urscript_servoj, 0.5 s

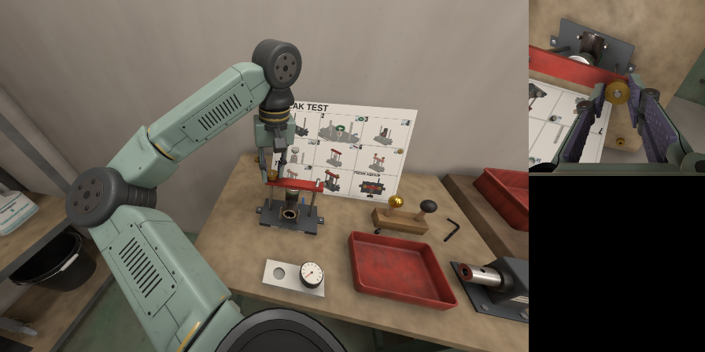R joints -66 99 56 112 67 116 107, 606 70 171, 0 0 -100, -32 95 0, 29. Torso joints 606. Base. Head 11 41. Camera 238 17 483, 74 15 -66, 20 -98 0
servoj([-1.1499, 1.7360, 0.9792, 1.9542, 1.1615, 2.0316, 1.8663])
rq_move(193)
set_torso([0.606])
set_base([0.000, 0.000, 0.0000])
set_head([0.1996, 0.7213])

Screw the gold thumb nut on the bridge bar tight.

servoj([-1.1495, 1.7338, 0.9783, 1.9539, 1.1595, 2.0324, 2.5874])
rq_move(255)
